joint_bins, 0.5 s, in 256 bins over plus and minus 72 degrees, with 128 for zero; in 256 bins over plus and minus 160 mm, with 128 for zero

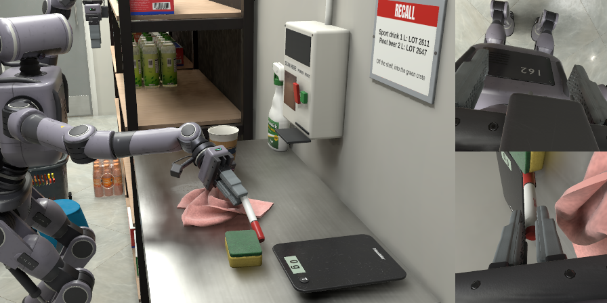R joints 85 54 -69 37 -157 56 149, 587 -758 70, 39 -82 -43, -20 38 -90, 16. L joints 163 -6 -114 57 -14 110 -120, 279 -23 325, 0 0 -100, 0 -100 0, 94. Torso joints 258. Camera 346 -1802 562, 19 92 -34, 98 -21 -1

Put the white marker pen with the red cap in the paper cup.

131 124 131 106 134 111 112 24 128 128 128 128 128 128 128 255 128
